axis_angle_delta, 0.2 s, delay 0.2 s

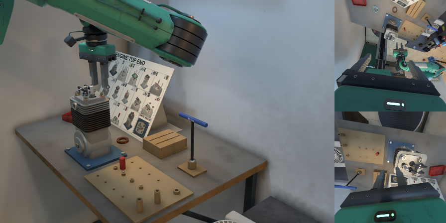R 382 -169 276, 0 0 -100, -7 100 0, 31. L 603 -60 559, -55 -7 -83, -1 -100 9, 110. Base. Camera -347 -987 610, 74 56 -38, 60 -80 -1

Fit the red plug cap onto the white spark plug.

right position: -1.0 -7.6 -7.0; rotation: -0.02 0.04 1.00 1.4
left position: 0.0 -0.1 0.0
base: 0.0 0.0 0.0
